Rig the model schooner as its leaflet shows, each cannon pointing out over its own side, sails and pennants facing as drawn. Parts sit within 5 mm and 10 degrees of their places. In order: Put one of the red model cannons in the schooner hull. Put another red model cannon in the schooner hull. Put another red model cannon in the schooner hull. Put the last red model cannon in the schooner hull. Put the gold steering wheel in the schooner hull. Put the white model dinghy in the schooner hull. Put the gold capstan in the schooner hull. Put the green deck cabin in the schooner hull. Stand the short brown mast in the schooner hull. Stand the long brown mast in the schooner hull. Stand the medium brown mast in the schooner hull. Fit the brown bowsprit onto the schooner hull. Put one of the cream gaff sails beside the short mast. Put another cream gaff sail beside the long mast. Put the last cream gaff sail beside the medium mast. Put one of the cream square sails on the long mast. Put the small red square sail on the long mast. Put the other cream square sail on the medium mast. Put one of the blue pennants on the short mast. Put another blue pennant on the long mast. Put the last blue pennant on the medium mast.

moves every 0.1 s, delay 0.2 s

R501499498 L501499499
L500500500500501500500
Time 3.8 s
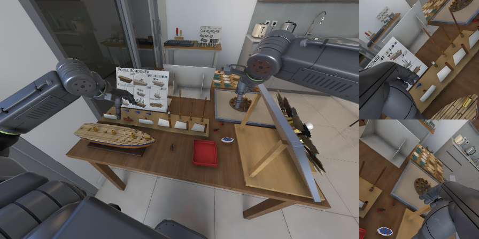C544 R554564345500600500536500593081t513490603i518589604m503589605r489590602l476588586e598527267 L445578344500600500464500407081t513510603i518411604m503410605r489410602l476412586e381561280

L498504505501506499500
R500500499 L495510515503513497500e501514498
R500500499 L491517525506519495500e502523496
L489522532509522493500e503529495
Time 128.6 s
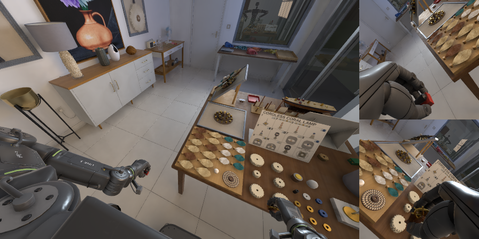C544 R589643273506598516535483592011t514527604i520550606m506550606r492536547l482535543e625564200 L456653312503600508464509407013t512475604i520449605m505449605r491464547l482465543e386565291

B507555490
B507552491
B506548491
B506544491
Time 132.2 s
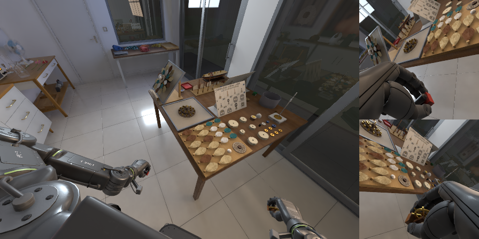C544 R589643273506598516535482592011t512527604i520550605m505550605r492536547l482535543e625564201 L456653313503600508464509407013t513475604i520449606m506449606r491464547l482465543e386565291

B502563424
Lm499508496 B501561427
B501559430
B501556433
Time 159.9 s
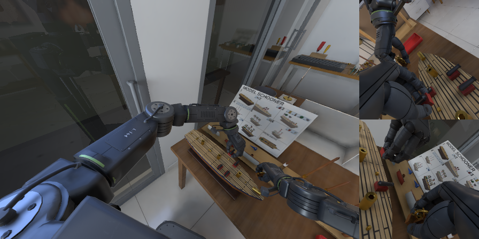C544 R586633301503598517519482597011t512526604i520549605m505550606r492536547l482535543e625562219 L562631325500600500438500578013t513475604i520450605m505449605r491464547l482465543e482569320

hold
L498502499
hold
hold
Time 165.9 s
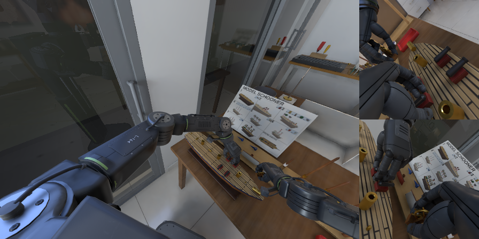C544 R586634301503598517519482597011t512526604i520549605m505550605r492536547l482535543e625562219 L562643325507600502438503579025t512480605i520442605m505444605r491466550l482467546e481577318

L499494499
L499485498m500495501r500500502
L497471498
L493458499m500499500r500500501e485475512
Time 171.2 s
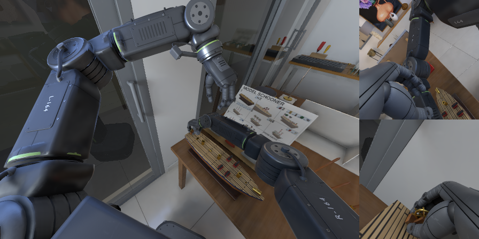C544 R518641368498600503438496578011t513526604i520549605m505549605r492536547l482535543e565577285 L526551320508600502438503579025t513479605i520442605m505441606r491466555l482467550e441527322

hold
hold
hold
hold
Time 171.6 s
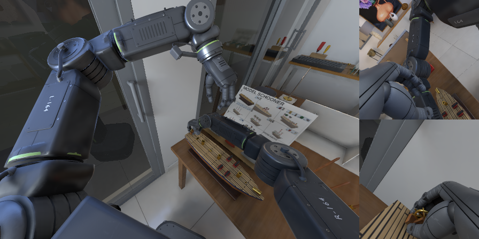C544 R518641368498600503438497578011t513525604i520549605m505549605r492536547l482535543e565577285 L526551321508600502438503579025t513479605i520442605m505441606r491466555l482467550e441527322

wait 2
R500501498
R500502498
R501504497t500517495
R501505497
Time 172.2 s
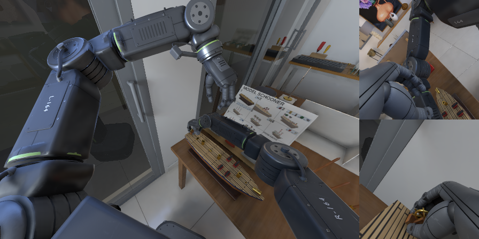C544 R518641368498600503438497578011t513526604i520549605m505549605r492536547l482535543e565577285 L526551321508600502438503579025t513479605i520442605m505441606r491466555l482467550e441527322

R500499499
R500499499
Rm500494498
hold
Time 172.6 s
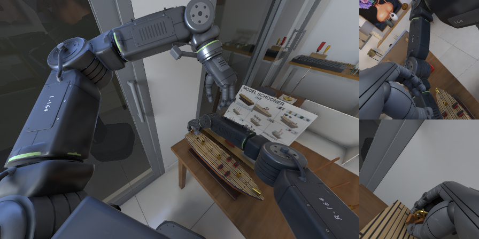C544 R518641369498600503438496578011t512525604i520549605m505549605r492536547l482535543e565578285 L526551321508600502438503579025t513479605i520442605m505441606r491466555l482467550e441527323

hold
hold
hold
R501500497
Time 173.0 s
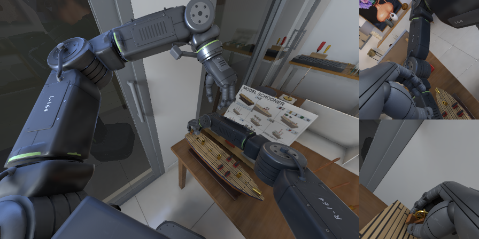C544 R518642368498600502438497578011t512526604i520549605m505550606r492536547l482535543e564577285 L526551320508600502438503579025t513479605i520442605m505441606r491466555l482467550e441527322

R501501497t502517494m500492496
R501502497
R501503497
R501503497
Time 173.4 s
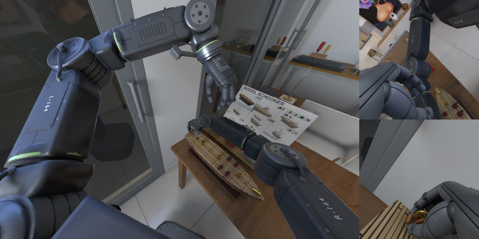C544 R518642368498600503438496578011t512526604i520549605m505550606r492536547l482535543e565578285 L526551320508600502438503579025t513479605i520442605m505441606r491466555l482467550e441527322

hold
hold
hold
Rt502510497i499494498m499494497
Rt500502500i500498500m500498500
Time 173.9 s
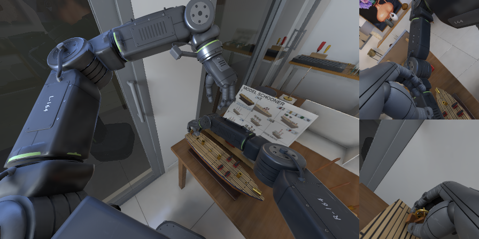C544 R518643368498600503438496578011t512527604i520550605m506551605r492536547l482535543e564578285 L526551320508600502438504579025t513479605i520442605m505441606r491466555l482467550e441527322

Rt500499500i500501500m500501500
R501499497t499499500i500501500m500501500
Rt500498499i500502499m500502499
Rt500497500i500502500m500502500
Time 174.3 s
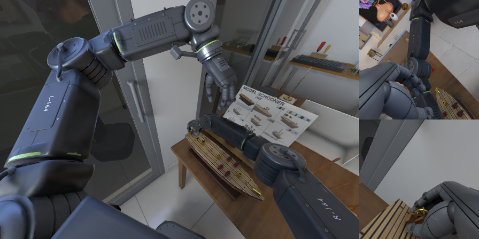C544 R518643368498600503438496578014t513526604i521552606m506552606r492536547l482535543e564578285 L526551320508600502438503579025t513479605i520442605m505441606r491466555l482467550e441527322

Rt500494500i500507500m500507500r500500501l500500501
Rt500496501i499506500m500506500r500497503l500499504
Rr500498505
Ri500501500m500501500r500499503l500499502
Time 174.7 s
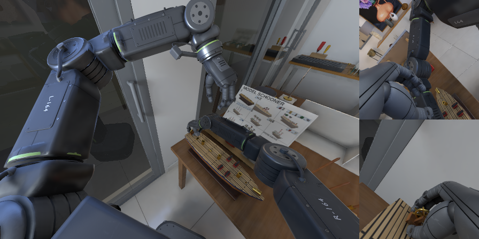C544 R518643368498600502438497578021t512522604i521555606m506555606r492536547l482535543e565578285 L526551320508600502438503579025t513479605i520442605m505441606r491466555l482467550e441527322

Rr500500502l501499503
Rr500500502
R501496498l501499502
R501487498r500500502l500500502
R501478498r500500502
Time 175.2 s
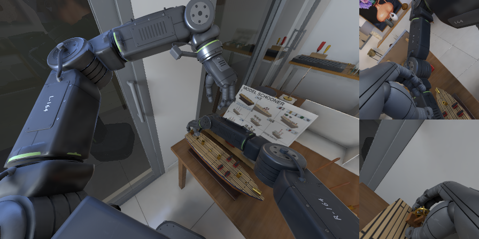C544 R518643368498600502438497578027t512520605i520559606m506559606r492534552l482533548e565578285 L526551320508600502438503579025t513479605i520442605m505441606r491466555l482467550e441527322

R501471498
R500466497r500500501
R502458496
R506452495499499500500e517473501
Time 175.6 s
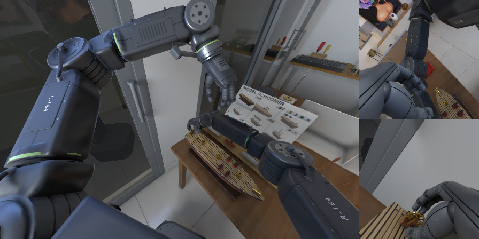C544 R518637368498600503438496578027t512520605i520559606m506559606r492534555l482533550e567575285 L526551320508600502438503579025t513479605i520442605m505441606r491466555l482467550e441527322

R512453493e520474499
R520457489497498500500e524477495
R530461483497498500500e532478491
R538465476496497500500
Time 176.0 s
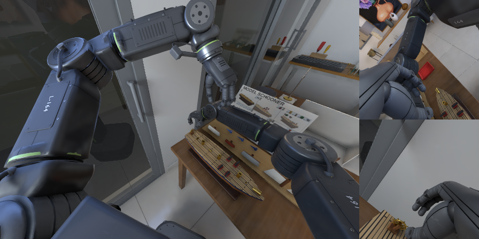C544 R520623367498600502437497578027t512520605i520559606m506559606r492534555l482533550e574567285 L526551320508600502438504579025t513479605i520442605m505441606r491466555l482467550e441527322

R544469468496498500500
R546471462497498500500
R544470457
R540467454
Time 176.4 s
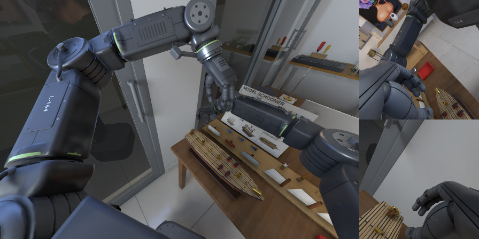C544 R529612361498600499436499577027t512520605i520559606m506559606r492534555l482533550e587559280 L526551320508600502438504579025t513479605i520442605m505441606r491466555l482467550e441527322

R534462452500500500500e542480462
R527458453500501500500e537477461
R520455454501501501500e530477464
R515453456501501501500e525478465
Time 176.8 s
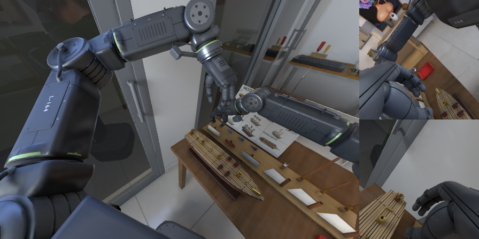C544 R545600346498600499435500576027t512520605i520559606m506559606r492534555l482533550e604554268 L526551320508600502438503579025t513479605i520442605m505441606r491466555l482467550e441527322

R511450458501501501500
R508448460501502500500
R505447462
R502449466500501500500
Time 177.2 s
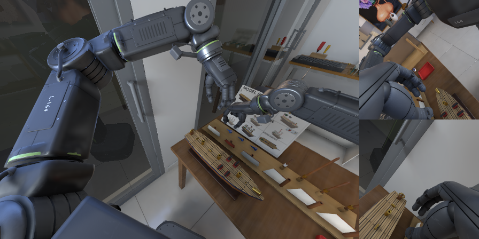C544 R551586333498600501436498577027t512520605i520559606m506559606r492534555l482533550e614546255 L526551321508600502438503579025t513479605i520442605m505441606r491466555l482467550e441527322

R501457472500500500500
R501468479
R501481487
hold
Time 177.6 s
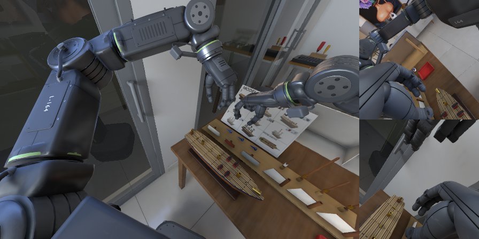C544 R552567320498600503438496578027t512520605i520559606m506559606r492534555l482533550e617539247 L526551321508600502438503579025t513479605i520442605m505441606r491466555l482467550e441527323

hold
R499499499
hold
hold
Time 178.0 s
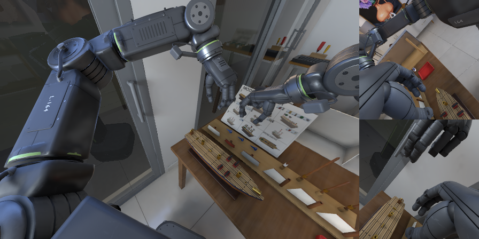C544 R553562317498600503438497578027t512520605i520559606m506559606r492534555l482533550e618538245 L526551321508600502438503579025t513479605i520442605m505441606r491466555l482467550e441527323

hold
hold
R498499500
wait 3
R499500499
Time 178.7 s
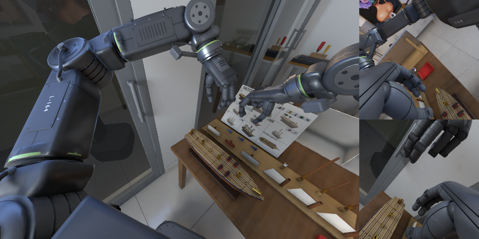C544 R553562317498600502438497578027t512520605i520559606m506559606r492534555l482533550e618538245 L526551321508600502438503579025t513479605i520442605m505441606r491466555l482467550e441527323

B499497496
B497489487
B494479475
B491469463
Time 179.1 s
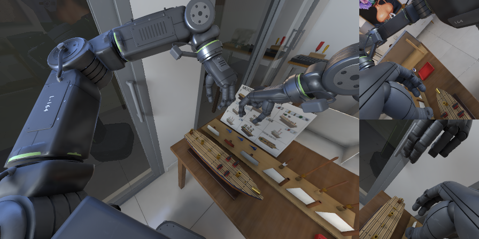C544 R553562317498600502438497578027t512520605i520559606m506559606r492534555l482533550e618538245 L526551321508600502438504579025t513479605i520442605m505441606r491466555l482467550e441527322

R506499495 B487460452
B484453443
B483447436
B481443431
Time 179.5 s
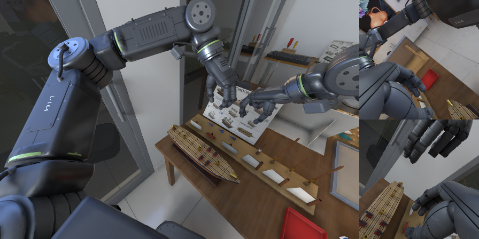C544 R553562316498600502438497578027t512520605i520559606m506559606r492534555l482533550e619538243 L526551320508600501438504579025t513479605i520442605m505441606r491466555l482467550e443527321

B479440428
B479439426
B479439426
B480441428
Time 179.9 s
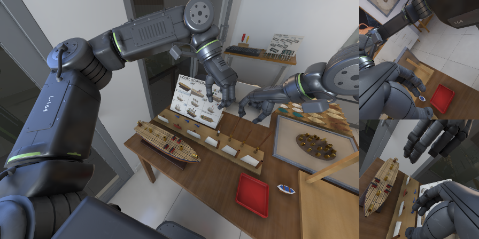C544 R552562316498600502438497578027t512520605i520559606m506559606r492534555l482533550e618537244 L526551320508600502438504579025t513479605i520442605m505441606r491466555l482467550e441527322

B481445433
B483451439
B486457448
B489465458
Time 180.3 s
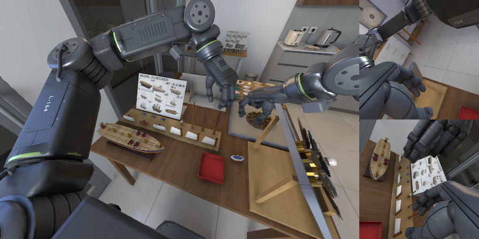C544 R552562317497600502438496578027t512520605i520559606m506559606r492534555l482533550e613538250 L525551320507600502438503579025t513479605i520442605m505441606r491466555l482467550e435527323

B492474468
B495484480
B498493492
hold
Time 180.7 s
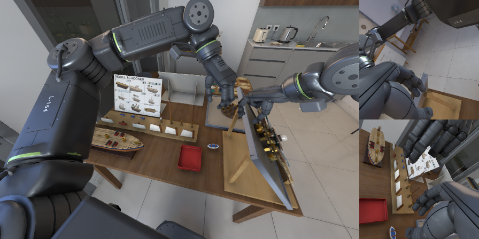C544 R552562317497600503438496578027t512520605i520559606m506559606r492534555l482533550e616538246 L525551321507600502438503579025t513479605i520442605m505441606r491466555l482467550e439527323

hold
hold
hold
hold
